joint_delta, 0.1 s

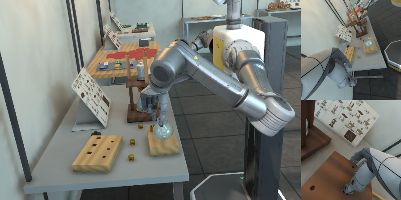R joints -16 82 -10 120 46 -39 41, 481 -528 73, 1 0 -100, 100 4 1, 76, tips 11 5 134, 26 96 135, 7 97 135, -11 47 60. L joints 3 76 31 110 113 -98 -37, 442 518 315, 0 0 -100, -45 89 0, 21, tips 14 -24 134, 17 -77 135, 7 -47 80, -11 -44 71. Torso joints 656. Base. Camera 456 1425 727, 1 -94 -35, -100 2 -7

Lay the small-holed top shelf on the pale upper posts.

R500502500501503499500485t502539495i499480499m500482497r500500500 L500500500500500500500499t500501500i500501500m500500500r500500499 B500500500
